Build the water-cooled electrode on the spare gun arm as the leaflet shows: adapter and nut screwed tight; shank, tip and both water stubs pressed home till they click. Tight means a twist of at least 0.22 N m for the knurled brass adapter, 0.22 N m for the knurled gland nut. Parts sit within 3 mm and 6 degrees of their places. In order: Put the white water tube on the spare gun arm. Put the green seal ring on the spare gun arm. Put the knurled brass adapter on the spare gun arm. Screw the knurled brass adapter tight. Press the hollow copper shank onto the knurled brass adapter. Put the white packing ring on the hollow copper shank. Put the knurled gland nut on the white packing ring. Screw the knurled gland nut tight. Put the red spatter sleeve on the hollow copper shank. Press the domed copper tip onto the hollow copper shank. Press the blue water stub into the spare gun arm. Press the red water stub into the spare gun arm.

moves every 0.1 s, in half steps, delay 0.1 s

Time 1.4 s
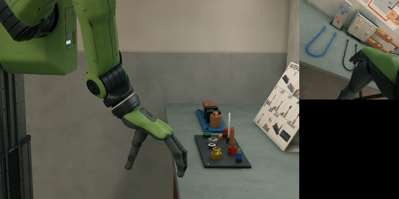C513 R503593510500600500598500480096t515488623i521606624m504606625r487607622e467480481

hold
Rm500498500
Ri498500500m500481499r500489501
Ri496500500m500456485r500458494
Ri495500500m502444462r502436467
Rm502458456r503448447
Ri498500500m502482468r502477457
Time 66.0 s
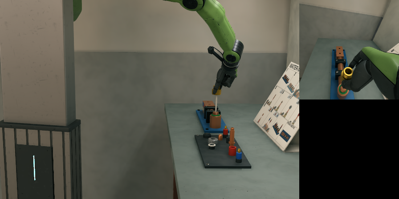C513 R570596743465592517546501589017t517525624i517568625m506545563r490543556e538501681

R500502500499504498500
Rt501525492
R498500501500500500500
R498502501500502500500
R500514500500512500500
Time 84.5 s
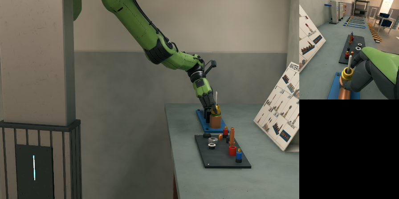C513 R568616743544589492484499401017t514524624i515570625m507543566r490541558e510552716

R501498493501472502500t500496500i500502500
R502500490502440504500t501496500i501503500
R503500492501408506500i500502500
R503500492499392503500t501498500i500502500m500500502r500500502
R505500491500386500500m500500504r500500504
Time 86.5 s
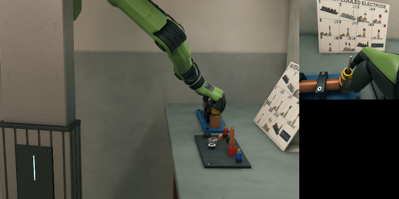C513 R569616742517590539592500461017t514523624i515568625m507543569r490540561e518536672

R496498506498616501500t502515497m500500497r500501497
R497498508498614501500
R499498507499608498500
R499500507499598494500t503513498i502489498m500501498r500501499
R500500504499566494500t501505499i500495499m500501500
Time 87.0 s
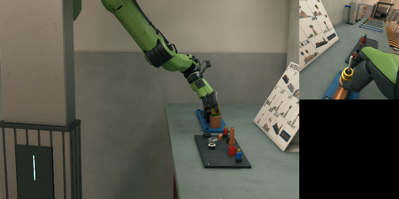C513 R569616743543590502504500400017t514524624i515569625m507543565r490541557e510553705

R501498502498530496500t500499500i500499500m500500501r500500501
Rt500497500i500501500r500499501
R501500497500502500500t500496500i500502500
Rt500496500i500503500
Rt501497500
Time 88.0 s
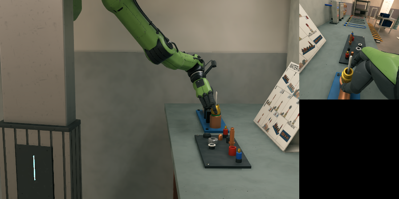C513 R569616743544590495489500401026t514518624i515575626m507543571r490540562e510552716

R505500491501412506500r500500502
R502500490499394503500
R503500492500388500500m500500501r500500501
R504502494501386497500
R505502498502388499500i500498500
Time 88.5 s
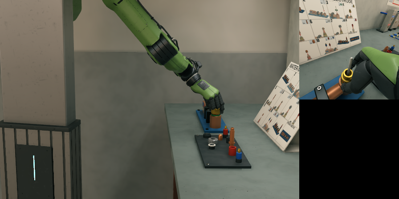C513 R569616742531591528569499428026t515518624i515575626m507543574r490540566e512549686

R506500499501392502500t500502500i500496500
R507500501497394503500t501507500i501492499m500500498r500500499
R507502501497400503500t500505500i500494500m499500500r500500501
R509500500503410501500t500504500m500500501
R506498499504434500500t499500500i500499500r500500501
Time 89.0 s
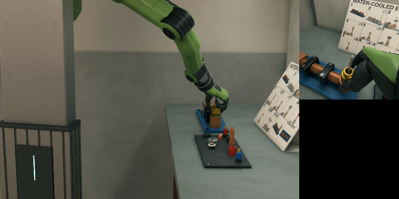C513 R569616742493591540599501517019t516523624i515570626m506543573r490540566e524525669

Rt500505499i501493498m500501499r500500499
R501500502498516501500t500511498i502488497m500500497r500500497
R497498503496558502500t500509498i501490497
R492498501499586498500t501508498i501493498m500500497r500500497
R491498500503600497500t503510498i501492498m500500497r500500497
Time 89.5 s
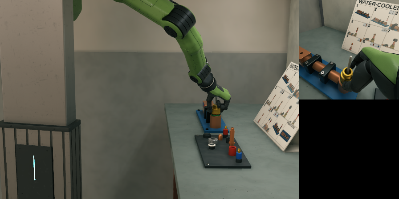C513 R570616742492591540598501518018t514523624i515568625m506543572r490540564e525524669

R492498501505604498500t503512498i501490498m500500497r500500497
R494498505504610498500t503513498i501489498m500500497r500500497
R494498507500614500500t503514497i501489497m500500497r500500497
R495498509498616501500t504515497m500500497
R498498510498614501500m500500497r500501497
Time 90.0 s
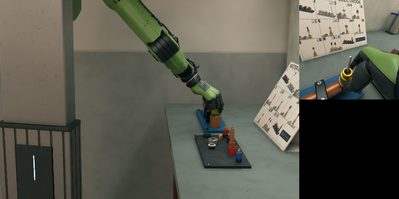C513 R569616742530590531571500430018t513522624i515567625m507543567r490540560e513546681

R500498509499610498500t505515497m500500497
R501498508499602494500t505512498i502490498
R501498506498570495500t502505499i501496499m500500501r500500501
R501498502498532496500t500499500i500499500r500499502
R501498497500498500500t500497500i500501500
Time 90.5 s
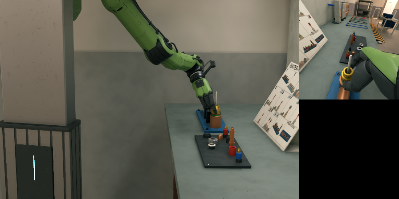C513 R568616743544590494487500401018t513524624i515570625m507543564r490541557e510553715

R502498495501476502500t500496500i500502500
R503498492500444504500t500496500i500502500
R503498492498414505500i500502500
R502500490499396503500t501498500i500502500m500500503r500500502
R505500491502388499500i500502500m500500506r500500505
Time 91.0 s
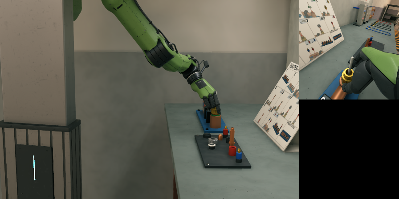C513 R569616743539591514535500406024t513518624i515572625m507543565r490540559e510553700

R504502494501388497500t502500500m500500506r500500505
R505502498502390499500t502501500i501500500m500500506r500500505
R506500499499392503500t501503500i500498500
R507500501497394503500t501508499i501493499m500500501r500500501
R508502503497402503500t500504500i500496500m500500501r500500501
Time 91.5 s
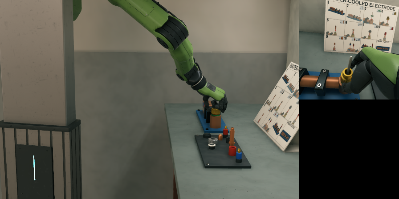C513 R569616742512591540596499472024t515519624i515574625m507543573r490540565e519533671

R510500502503412501500t500503500i500496500
R508498499506436499500t500500501i500498500
R504496498503474501500t500506499i501493499m500501498r500500498
R501500502498516501500t501512497i502488497m500500497r500500497
R497500503496558500500t501513497m500500497
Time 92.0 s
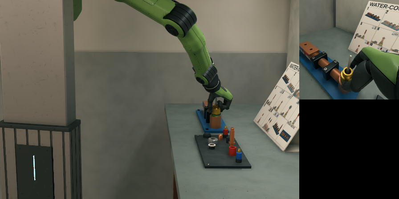C513 R570616742485591539594500535018t515523624i515569625m507544573r490540565e526522669

R492498501497586499500t501515497i501487497m500500497r500500497
R491498500504598498500m500500497r500500497
R492500501505604498500t503514497m500500497
R495500502501610497500m500500497r500500497
R494500505498614501500t503515497m500500497
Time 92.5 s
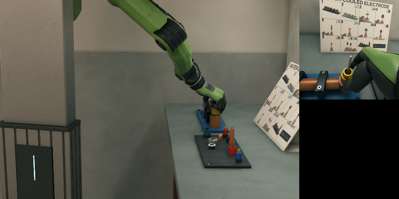C513 R569616742519590538589500455017t514523624i515568625m507543568r490540561e518535672

R494498507499616503500
R497498508498616501500i502489497m500500497r500501498
R499500507499610498500
R500500509499600494500t504513498i502490498
R500498504499570494500t502505499i500495499m500500501
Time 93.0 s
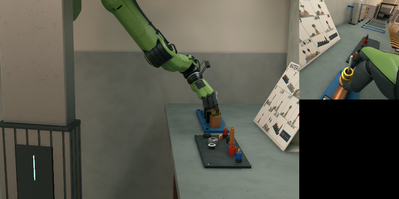C513 R569616743543590504508500400017t513524624i515568625m507544564r490541557e510553703

R501498502498534496500t500498500i499499500r500499501
Rt500496500i499500500
Rt500496500i500502500
Rt501496500i501503500
Rt501497500
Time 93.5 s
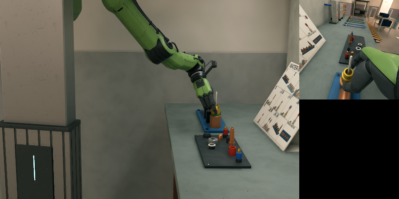C513 R569616743544589493485500401021t513521624i514570625m507544565r490540558e510552717

Ri500503500m500500504r500500503
Rt501499500i500503500m500500506r500500505
R499500498500494500500m500500506r500500505
R499500498501482502500m499500505r500500505
R500500496500460504500
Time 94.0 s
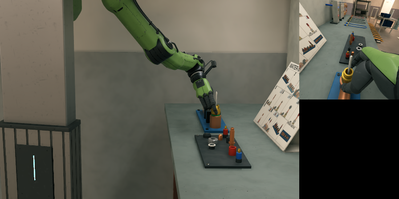C513 R569616743544590495488500401026t514518624i515575625m507543571r490540563e510552716

R503498492500428504500
R502500490500402504500m500500501
R502500490500390500500
R504500494501388497500
R505502496501388497500
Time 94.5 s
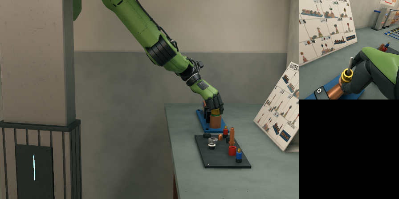C513 R569616742533591526562500422026t514518624i515575626m506543574r490540566e511550689

R506502499500390500500t501504500i500497500
R507500501497394503500i500495499
R507500501497398503500i500496500
R507502501499406503500t500504500i500495500
R509500500505418502500
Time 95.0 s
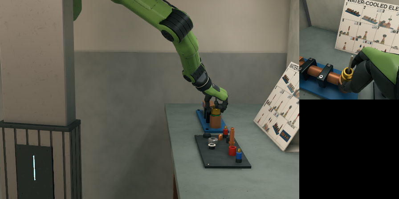C513 R569617742496592540600500509021t515521624i515572625m506543574r490540566e523527669

R506496499504454500500t500503500i499500500
R502496499500494500500t500500501i500498499
R499500503496538502500t501506499i501493498m500500499r500500499
R495500502498572501500t501511497i502487497m500500497r500500497
R491500500499592498500t502515496i502487497
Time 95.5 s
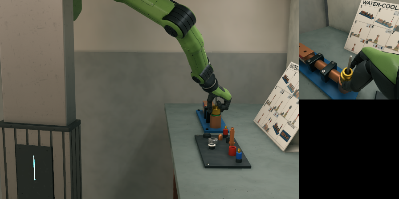C513 R570616742492591540598501518019t514522625i516569625m506543573r490540565e525523669

R491500500503600497500m500500497r500500497
R493500503503608497500m500500497r500500497
R494500507502614499500m500500497
R495498509500616500500t504514497m500500497r500500497
R498498510498618501500
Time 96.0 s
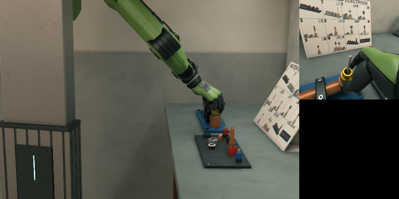C513 R569616742530590530571500429017t513523624i516567625m506543568r490540561e514544678

R498500510500614500500t505514497m500500497r500501497
R500500509500606496500
R501498508499590494500t504510498i500492498
R502498505498556495500t501503500i500497500m500500501r500499501
Rt500498500i501500500m500500502
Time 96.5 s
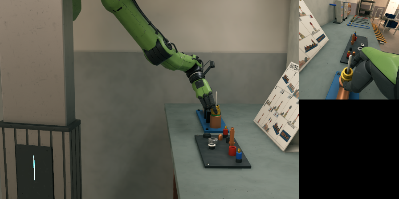C513 R568616743544590494487500401017t513524623i515569625m506543565r490541557e509553714

R503498497500492500500t500496500i501501500
R502498495502468504500t501496500i501502500
R503498492500438504500
R503500492500412504500i500502500m500500501r500500502
R502500490499396503500t501499501i499502500m500500504r500500504
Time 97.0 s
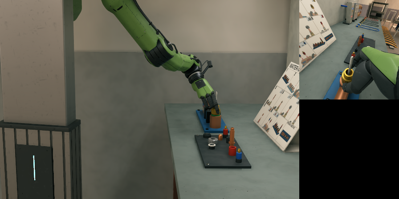C513 R569616743542591507516500401023t513519624i516572625m506543567r490540559e510553707

R505500491500388500500t502499501i499502500m500500505r500500505
R506502495501388497500i499502500
R505502498502388499500t501501500i499499500m500500504r500500504
R506500499498390501500t501505500i500497500
R507500501497394503500t501510499i501492499m500500499r500501500
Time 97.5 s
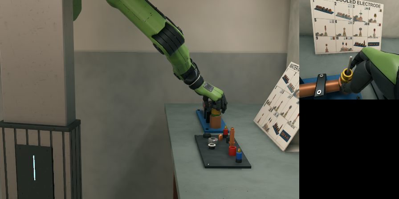C513 R570616742520591537589499454025t515518625i515574625m506543572r490540564e517539674

R508502503499400503500t500503500i500498500m500501501r500500501
R509502500503410503500t500499500i500496500
R508498499506438499500t500503499m500500501r500500501
R504496498502476499500t500510498i501490498m500500497r500500497
R501498502498520501500t501515497i502487497
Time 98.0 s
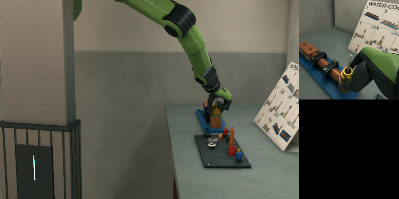C513 R570617742485591539594500535020t515522624i515570625m506544574r490540566e525523669

R497500503496560502500t500509498i501492498m500500497r500500497
R492498501497586499500t502508499i501494499m500500497r500500497
R492498501501600497500t503509498i501493498m500500497r500500497
R494500501503606497500t504511498i501490498m500500497r500500497
R495500504502612499500t504513497i501489497m500500497r500500497
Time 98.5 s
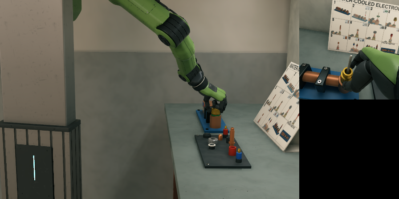C513 R569617742508591541598500482018t514523624i516569625m506544569r490540561e521531670

R496498506500616500500t504515497m500500497
R497498508498618501500m500500497r500501497
R498498510498616501500m500500497
R499498507498610496500m500501498
R499498507499602494500t503512498i501491498r500501499
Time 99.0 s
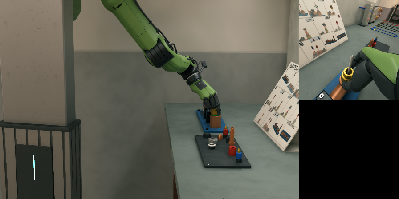C513 R569617743540591511524500403017t514524624i515569625m506544564r490541557e510553697

R498498505499572494500t501505499i500495499
R498498501498536496500t500499500i500499500m500499501r500500501
Rt500497500i500501500r500499501
Rt501496500i501502500
Rt501497500i501503500
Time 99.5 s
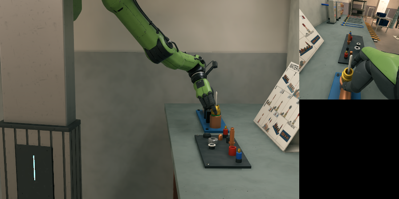C513 R569617743544589491482500402020t513522624i515570625m506544564r490541557e510552718

Rt501497500i500502500
Ri499502500m500500502r500500501
R500500500500490500500i499502500m500500506r500499505
R501500497501476502500m500500506r500499506
R501498493500448504500i500502500m500500506r500499506
